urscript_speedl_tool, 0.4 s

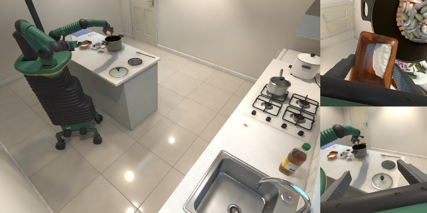R -643 637 1443, 22 32 92, 97 -19 -17, 110. L -674 899 2428, -15 59 79, -48 66 -58, 88. Base. Camera 2054, 0 68 74, 100 0 0

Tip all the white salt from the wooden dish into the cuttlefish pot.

speedl(in_tool([0.000, 0.000, -0.001, 0.00, 0.00, 0.00]), a=5) # right
rq_move(0) # right
speedl(in_tool([0.013, -0.001, -0.027, 0.34, -0.22, 0.18]), a=5) # left
rq_move(81) # left
set_base([0.000, 0.000, 0.000])
